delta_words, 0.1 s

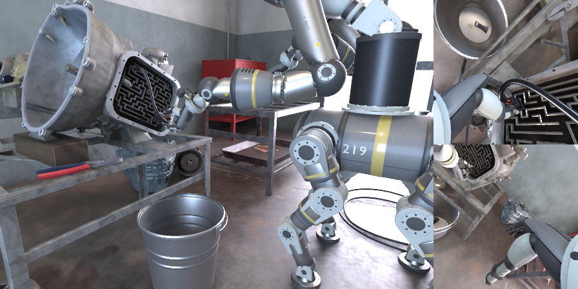R 196 55 965, 0 100 0, -82 0 58, 81, tips 13 -10 103, 18 89 104, 3 90 105, -11 90 102, -24 88 86. L -169 128 869, -82 -1 58, 0 -100 0, 16, tips 13 -25 104, 21 -54 105, 6 -54 104, -8 -34 48, -18 -34 44. Camera 675, 0 24 97, 100 0 0

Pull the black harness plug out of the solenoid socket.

R right 0 L right 2 near 2 tipaway 0 close 15t503478492i497514495m499512495r500500500l500500500
